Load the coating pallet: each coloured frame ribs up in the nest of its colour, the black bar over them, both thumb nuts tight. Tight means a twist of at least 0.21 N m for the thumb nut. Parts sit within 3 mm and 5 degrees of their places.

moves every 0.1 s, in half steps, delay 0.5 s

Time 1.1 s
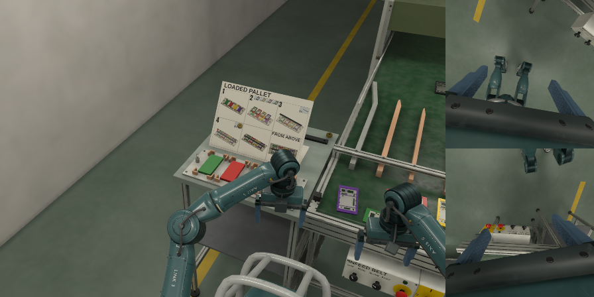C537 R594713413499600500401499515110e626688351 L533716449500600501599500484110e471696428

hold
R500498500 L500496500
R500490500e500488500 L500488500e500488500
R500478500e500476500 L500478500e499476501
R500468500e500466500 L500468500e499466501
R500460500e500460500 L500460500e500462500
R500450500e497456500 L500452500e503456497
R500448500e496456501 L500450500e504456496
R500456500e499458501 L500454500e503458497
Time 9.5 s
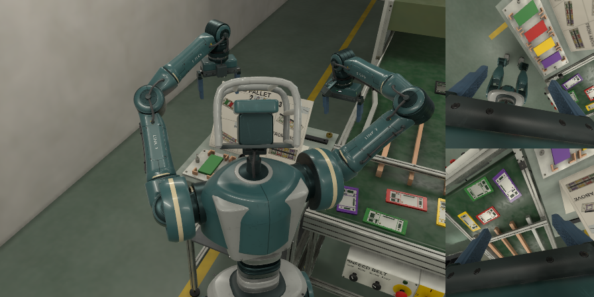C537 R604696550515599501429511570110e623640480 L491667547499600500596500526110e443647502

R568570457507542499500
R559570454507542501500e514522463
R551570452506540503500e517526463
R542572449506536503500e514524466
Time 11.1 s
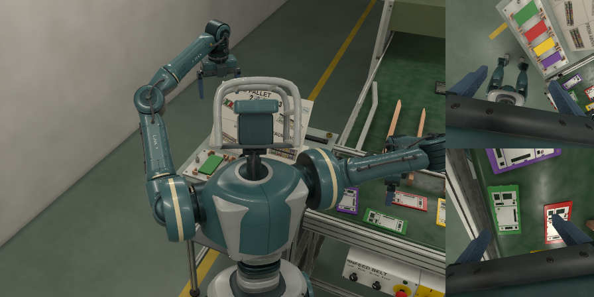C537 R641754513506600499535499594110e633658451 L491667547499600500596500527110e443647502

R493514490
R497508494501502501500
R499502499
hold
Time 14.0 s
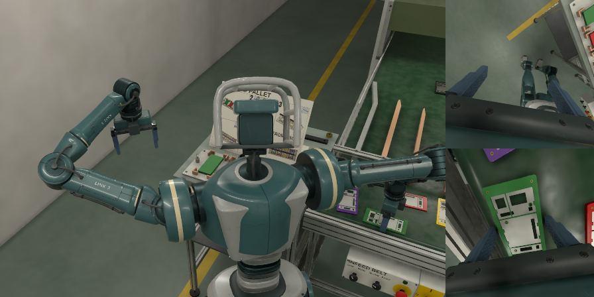C537 R641777505500600500548500588087e639667454 L422697509500600500596500526110e385672451

R500500500500500500460
R500500500500500500460
R500500500500500500490
R500500500500500500490
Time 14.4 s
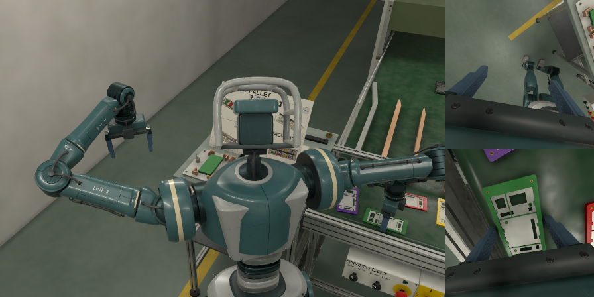C537 R641777505500600500548500588087e639667454 L420698508500600500596500526110e384673450

R500500500500500500490
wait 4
R500478500
R499450501
R487426507500506500500
R470414516500514500500e473470468
R439430530500518500500e484478490
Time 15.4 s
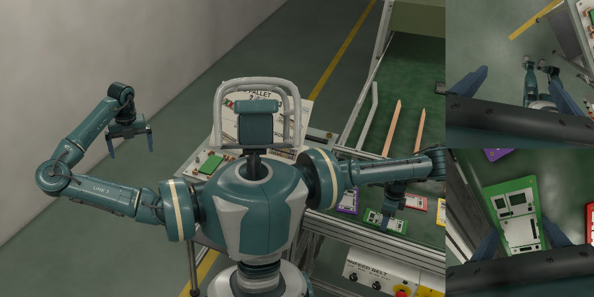C537 R641777505500600500548500588075e639667454 L420698508499600500596500526110e384672450

R410458546500522500500e503488523
R396482554500526500500
R394496556501526501500
R391500556503528500500
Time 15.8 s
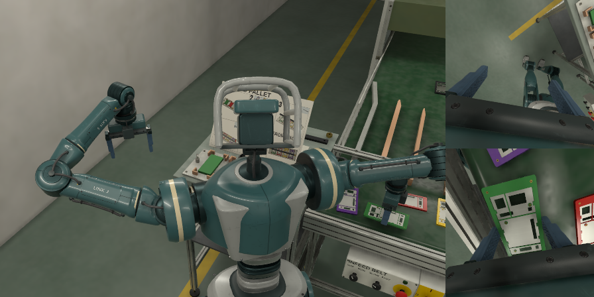C537 R639765506500600500550500586075e634661448 L420698508499600500596501526110e384673450

R391500556501530499500
R391500556501532501500
R391502556501532501500
R391502556501534501500
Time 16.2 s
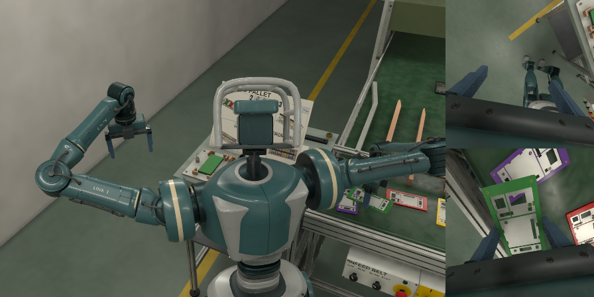C537 R620757516500600499565500576075e637661458 L420698508499600500596501526110e385673450

R391500556501536501500
R390500554500536500500
R389502553501534499500e433650631 L500500500
R389502553501534499500 L500500500499500499500
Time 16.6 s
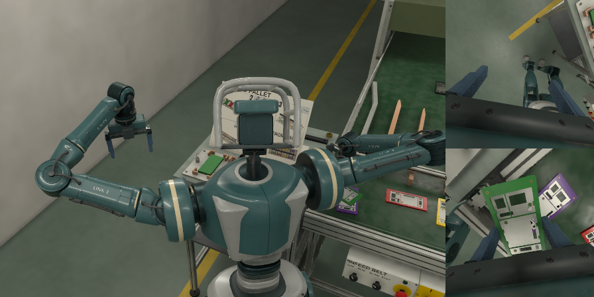C537 R598757526500600500578500562075e642670474 L420698508499600500596501526110e385673450

R389500553501534501500e399578608
R390500552501534501500e403530598
R391500553503534500500e404494591
R391500553501534501500e404480580
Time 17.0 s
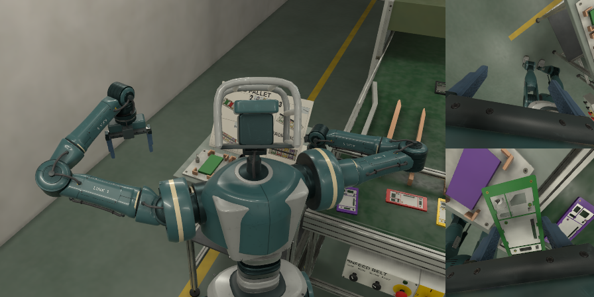C537 R575757538500600499592500540075e641701503 L420698508499600500596501526110e385673450

R391500553501532501500e400486567
R391500553501530501500e396496554
R391500553501530501500e398484546
R391500553501530501500e391478539
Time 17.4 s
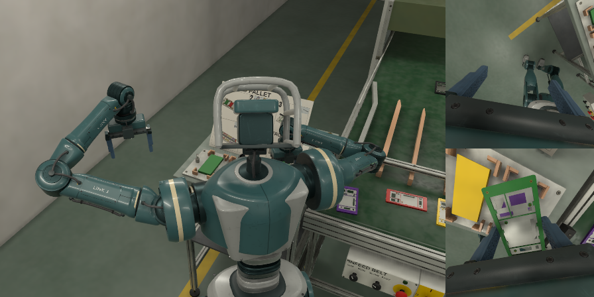C537 R551757550500600499599500515075e620719527 L420698508500600500596500526110e385673450

R391500553501528501500
R390502554501526501500
R393502554503524503500
R401506549503520503500
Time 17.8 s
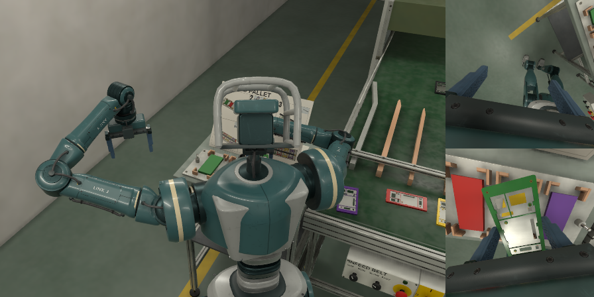C537 R527757562501600500599499490075e597716543 L420698508500600500596500526110e385672450

R413512543501516501500
R432524534501512501500
R452534526
R473536516
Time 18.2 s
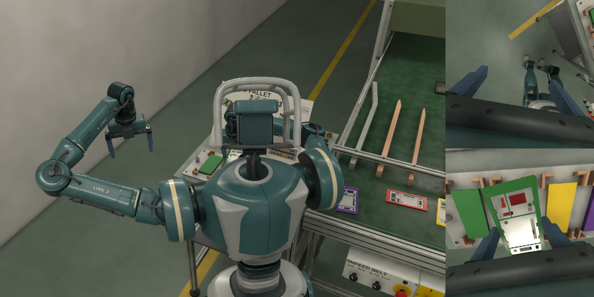C537 R502757574501600499595499468075e572712549 L420698508500600500596500526110e385672450

R489532509
R497520506
R500508503
hold
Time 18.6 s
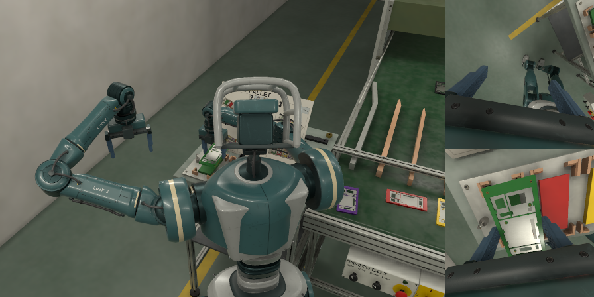C537 R482760583501600500590499456075e545709546 L420698508500600500596500526110e385672450

R501502499500502500500
hold
R500500500
R500500500
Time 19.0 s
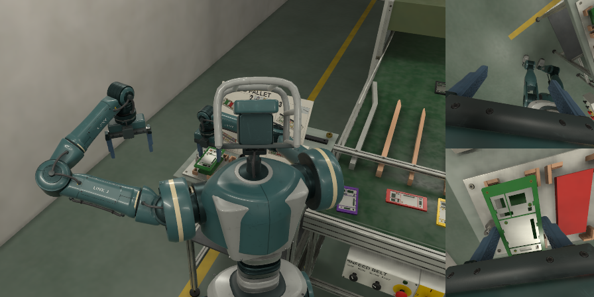C537 R479765585500600500590500456075e542711545 L420698508500600500596500526110e385672450

R500504500
R503508500
R504508499
R501508499
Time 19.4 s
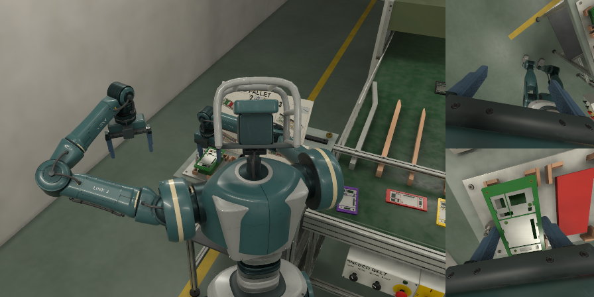C537 R479766585500600500589500455075e543711545 L420698508500600500596500526110e385672450

R501510499
R501510499
R501508501
R500508500
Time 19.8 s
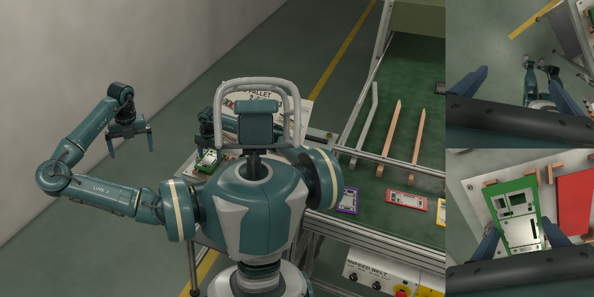C537 R480767585500600500589500455075e543711545 L420698508500600500596500526110e385672450

R500510500
R500510500
R500510500
R501510499
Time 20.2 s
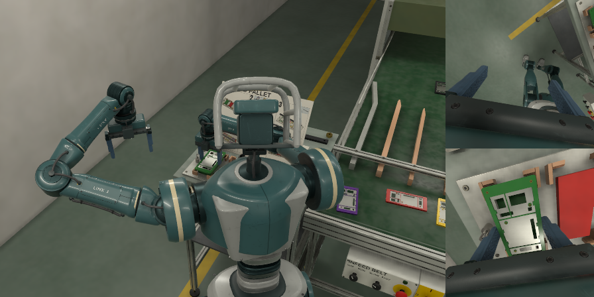C537 R480769585500600500589500455075e543713545 L420698508500600500596500526110e385672450

R500510500
R500500500
hold
R500498500
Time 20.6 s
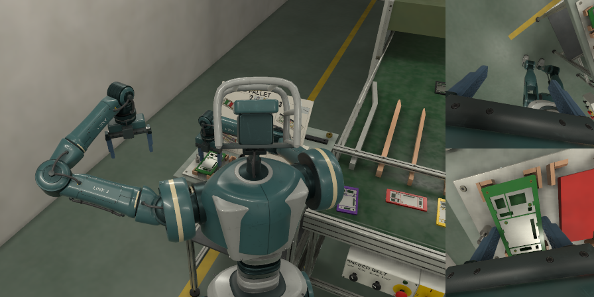C537 R480771585500600500589500455075e543714544 L420698508500600500596500526110e385672450

hold
hold
hold
R500500500500500500514
